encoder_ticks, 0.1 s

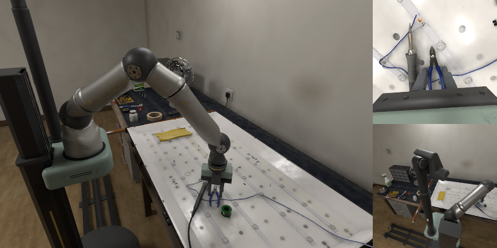R joints 50 51 17 95 -22 37 -76, 474 -339 61, 0 0 -100, 82 -57 0, 32. Torso joints 540. Base. Camera 101 -886 677, 37 82 -44, 91 -41 0
2620,2626,2243,3133,1793,2474,1178,32,540,0,0,2048

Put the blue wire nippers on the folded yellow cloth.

2611,2611,2246,3142,1797,2480,1187,23,540,0,0,2048
